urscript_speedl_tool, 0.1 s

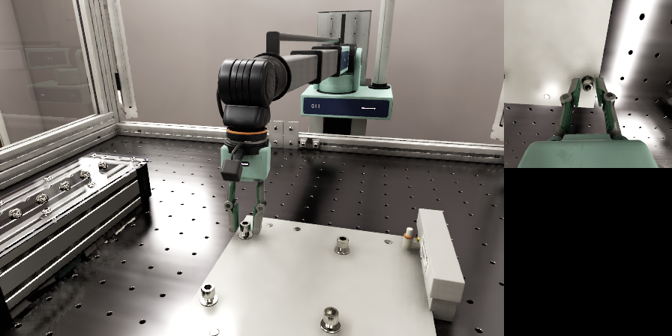R -20 319 535, -5 99 -9, -99 -3 16, 27. Base. Camera 356, -1 38 92, 100 3 0

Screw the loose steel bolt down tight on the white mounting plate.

speedl(in_tool([0.000, 0.000, 0.000, -0.03, -0.01, -1.09]), a=5)
rq_move(183)
set_base([0.000, 0.000, 0.00])
